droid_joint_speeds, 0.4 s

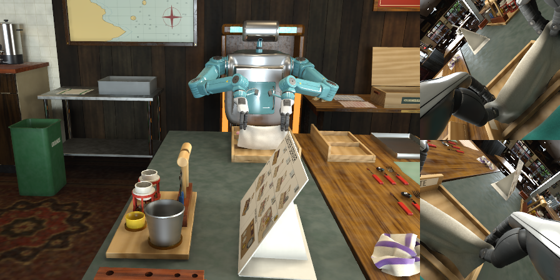R joints 77 22 -66 84 42 -82 52, 609 -96 134, -3 0 -100, 100 5 -3, 0, tips 17 36 124, 21 50 125, 4 48 124. L joints 75 26 -68 94 42 -84 57, 577 99 124, -4 0 -100, -100 5 4, 0, tips 14 -41 123, 22 -52 125, 4 -55 125. Torso joints 323. Base. Camera 2408 -156 601, -96 -5 -28, -6 100 1

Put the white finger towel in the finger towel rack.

[-0.04, -0.04, -0.02, -0.12, -0.01, 0.08, -0.05, 1.00, 0.000, 0.000, 0.000, 0.000, 0.000, 0.000, 0.000, 0.000, 0.000, -0.01, -0.02, -0.06, -0.11, 0.01, 0.09, -0.02, 1.00, 0.000, 0.000, 0.000, 0.000, 0.000, 0.000, 0.000, 0.000, 0.000, 0.000, 0.000, 0.000, 0.000]
